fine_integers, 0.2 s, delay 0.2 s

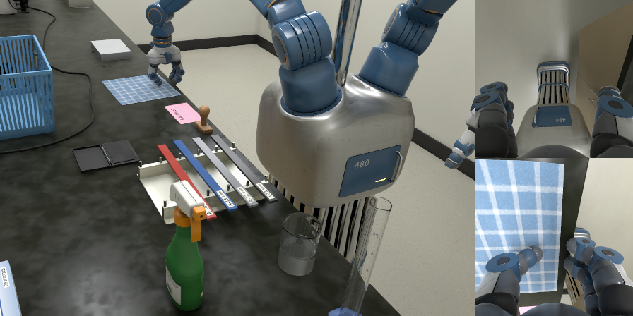R -489 -320 925, -1 7 -100, -3 100 8, 30, tips 0 -27 116, 15 26 117, -15 26 117. L 447 -23 1096, 0 0 -100, 0 -100 0, 115, tips 0 72 116, 15 -71 117, -15 -71 117. Camera 899 -827 1523, -74 43 -52, 46 88 7
-48919,-32012,92472,433,-31333,-1177,2975,0,-2657,11594,1531,2579,11715,-1530,2578,11715,44732,-2332,109556,31415,-8,-16,11460,0,7197,11557,1521,-7066,11729,-1519,-7065,11729

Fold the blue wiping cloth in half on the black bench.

-48927,-29418,91507,428,-31399,1206,3176,0,-2876,11708,1531,2568,11719,-1530,2567,11719,44670,-2376,109590,31416,-8,-5,11460,0,7197,11557,1521,-7066,11729,-1519,-7065,11729
